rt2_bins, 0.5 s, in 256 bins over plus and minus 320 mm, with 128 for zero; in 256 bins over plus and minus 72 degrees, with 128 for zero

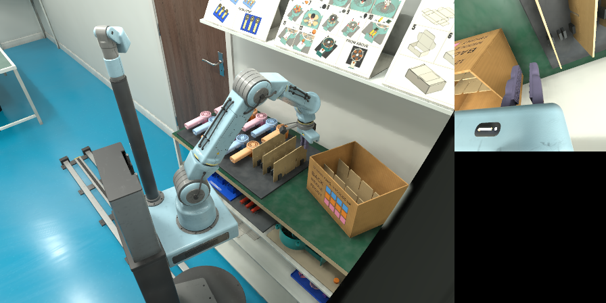R 573 27 179, 0 0 -100, 9 100 0, 15. Base. Camera -178 -881 1085, 32 71 -63, 89 -46 -7

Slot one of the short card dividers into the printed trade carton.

0 120 143 120 128 128 156 202 128 128 128
